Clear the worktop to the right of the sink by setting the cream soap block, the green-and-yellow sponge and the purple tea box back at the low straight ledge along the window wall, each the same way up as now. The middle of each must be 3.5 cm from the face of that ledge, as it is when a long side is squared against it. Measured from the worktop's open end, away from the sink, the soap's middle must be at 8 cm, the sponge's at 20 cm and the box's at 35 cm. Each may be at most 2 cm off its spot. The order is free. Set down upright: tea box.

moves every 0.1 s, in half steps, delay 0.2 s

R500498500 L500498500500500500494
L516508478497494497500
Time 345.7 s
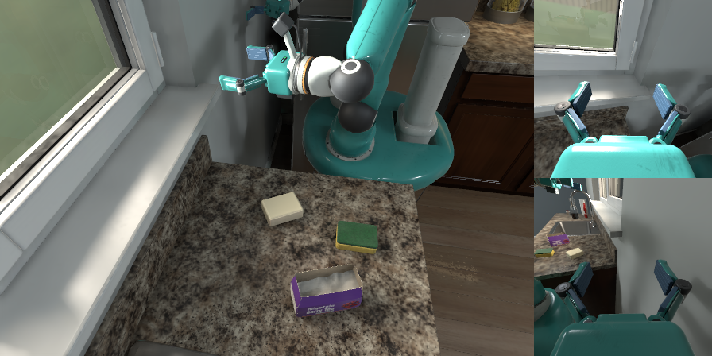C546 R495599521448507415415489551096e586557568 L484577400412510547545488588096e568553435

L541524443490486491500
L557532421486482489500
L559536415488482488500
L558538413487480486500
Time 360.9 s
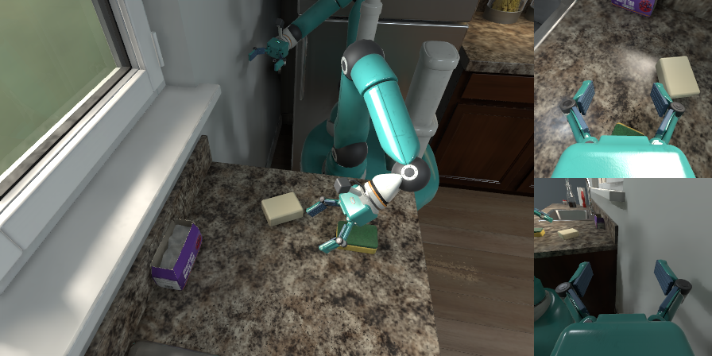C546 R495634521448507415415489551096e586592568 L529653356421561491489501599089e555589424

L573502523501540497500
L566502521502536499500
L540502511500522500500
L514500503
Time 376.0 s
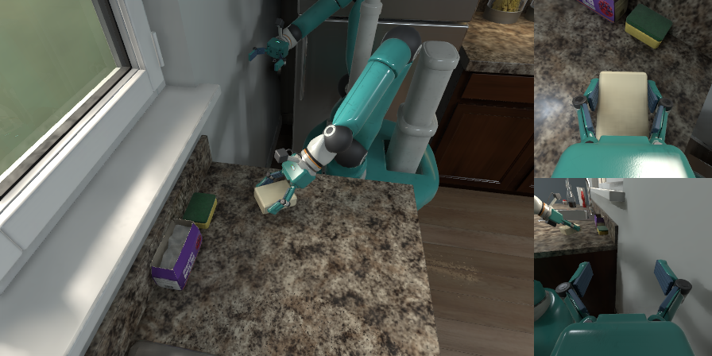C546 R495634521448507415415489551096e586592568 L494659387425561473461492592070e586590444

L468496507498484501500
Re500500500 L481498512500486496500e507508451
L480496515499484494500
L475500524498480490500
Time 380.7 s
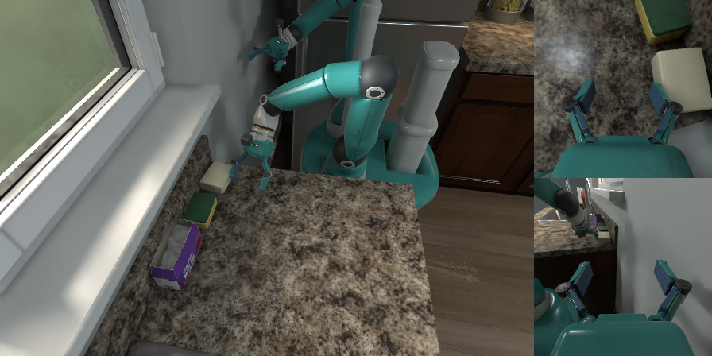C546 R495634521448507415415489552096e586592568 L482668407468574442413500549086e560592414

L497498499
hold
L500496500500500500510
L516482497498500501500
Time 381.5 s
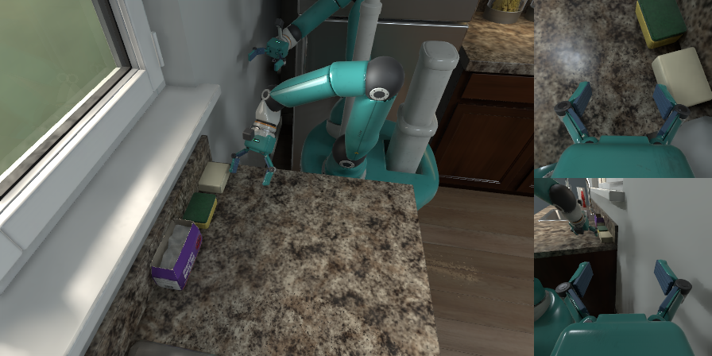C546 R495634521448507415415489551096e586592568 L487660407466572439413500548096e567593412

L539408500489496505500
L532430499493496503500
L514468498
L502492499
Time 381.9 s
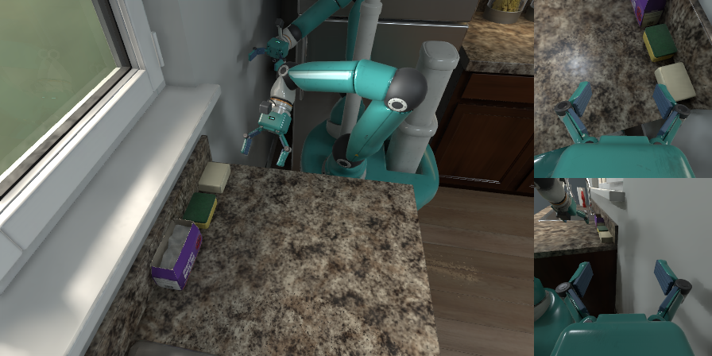C546 R495634521448507415415489551096e586592568 L496643407465566434412500547096e575597405

hold
L502496499498500501500
hold
hold
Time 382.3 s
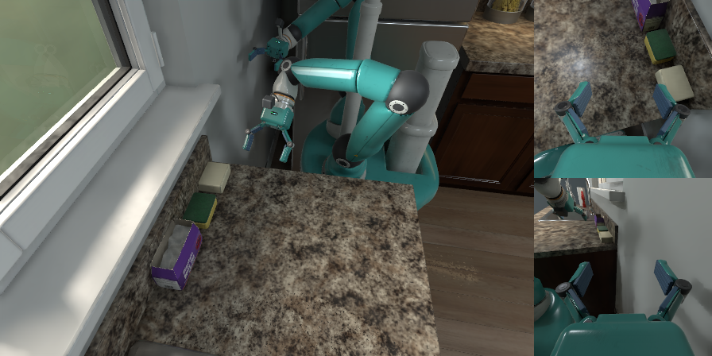C546 R495634521448507415415489551096e586592568 L496642407465566433411500546096e575597405

hold
hold
hold
hold
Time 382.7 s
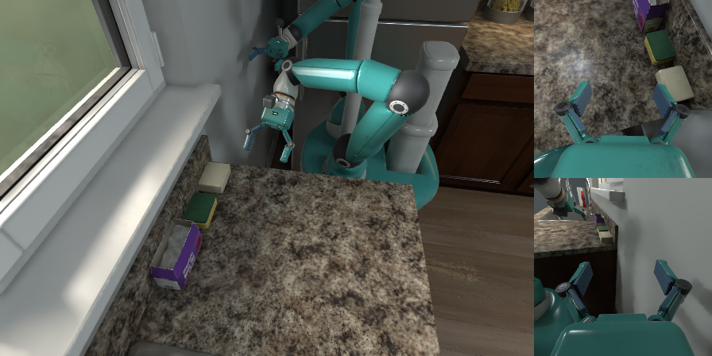C546 R495634521448507415415489551096e586592568 L496642407465566433411500546096e575597405

hold
hold
hold
hold
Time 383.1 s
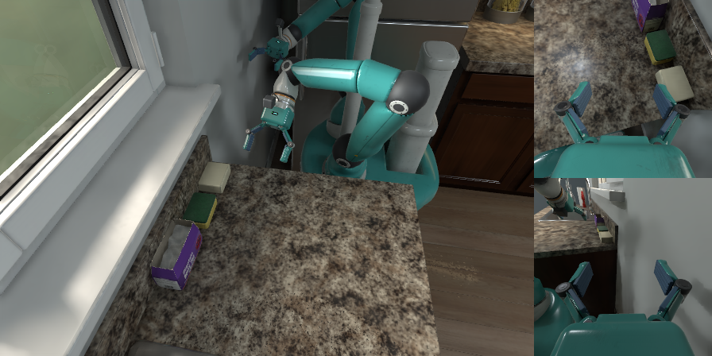C546 R495634521448507415415489551096e586592568 L496642407465566433411500546096e575597405

done
